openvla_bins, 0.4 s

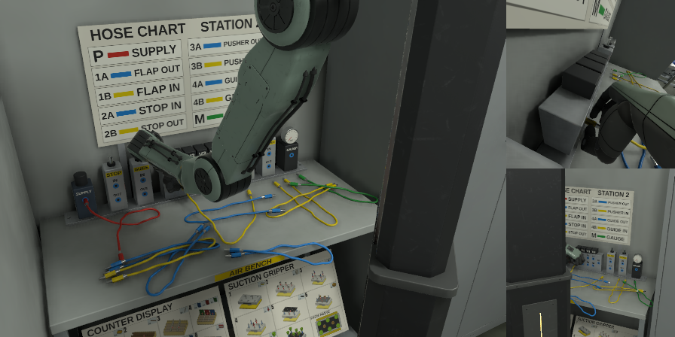R -220 66 1379, -14 71 69, 90 -20 39, 7, tips 21 38 129, 23 75 131, 8 52 83, -14 50 73. Base. Camera 733, 0 -89 -46

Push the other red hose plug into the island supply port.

129 119 117 128 122 125 12 128 128 128 128 128 128 128 129 131 128 126 132 128 128 128
